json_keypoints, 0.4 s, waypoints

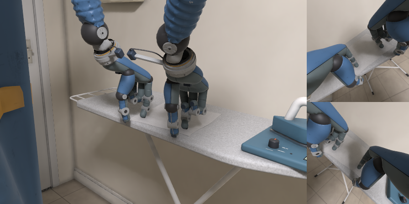R 729 132 908, -3 1 -100, 97 25 -3, 30, tips 26 38 198, 27 118 201, 11 70 120, -18 65 106. L 709 317 908, -4 0 -100, -100 2 4, 30, tips 26 -38 198, 26 -117 200, 11 -70 119, -18 -64 107. Camera 31 -410 1246, 70 66 -29, 69 -73 1
{"right": {"points": [732.9, 130.9, 1027.7, 704.7, 125.8, 908.5, 752.9, 138.3, 907.0], "thumb": [26.5, 38.2, 197.7], "index": [26.5, 118.1, 200.9], "middle": [11.0, 69.6, 120.1], "ring": [-18.3, 64.6, 106.5]}, "left": {"points": [713.6, 317.8, 1027.7, 684.1, 318.0, 908.8, 733.6, 316.9, 906.8], "thumb": [26.4, -37.9, 197.8], "index": [26.4, -116.7, 200.4], "middle": [10.9, -69.9, 119.4], "ring": [-18.4, -64.4, 106.6]}}

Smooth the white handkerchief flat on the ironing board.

{"right": {"points": [693.9, 104.5, 1023.6, 664.4, 100.2, 905.1, 709.9, 107.6, 902.5], "thumb": [26.5, 38.0, 197.7], "index": [26.6, 109.7, 199.3], "middle": [10.9, 69.6, 120.2], "ring": [-18.3, 64.6, 106.6]}, "left": {"points": [692.6, 293.6, 1023.8, 662.2, 296.3, 905.3, 709.6, 290.2, 902.7], "thumb": [26.5, -37.4, 197.9], "index": [26.5, -111.3, 199.4], "middle": [10.8, -69.8, 119.5], "ring": [-18.4, -64.4, 106.7]}}
